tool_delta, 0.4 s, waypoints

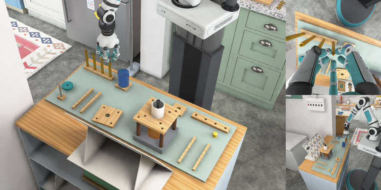R -150 1176 1429, 0 100 1, 37 1 -93, 27, tips 0 -21 147, 20 -7 146, 13 17 147, -12 17 147, -20 -6 146. Base. Camera 1333, 1 71 70, 100 -2 0

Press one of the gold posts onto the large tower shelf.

R500501547t500500499i501500499m501501499r500500500l500500500 B500500500
